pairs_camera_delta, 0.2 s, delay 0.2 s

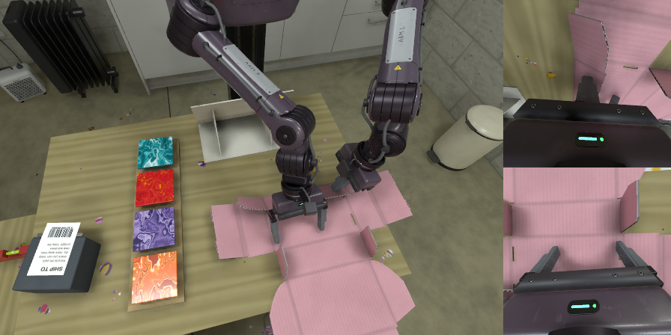R 119 161 660, 13 85 51, -96 23 -15, 110. L 228 51 700, -25 55 80, 27 83 -49, 0. Base. Camera 668, 1 -50 -86

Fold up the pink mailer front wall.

R: position x=-2 y=+7 z=+25 rotation rx=+2.5 ry=-1.8 rz=-0.9 grip=+1 | L: position x=+2 y=+9 z=+15 rotation rx=+0.8 ry=+0.2 rz=-0.1 grip=+5 | base forward=+0 left=+0 turn_left=+0.0
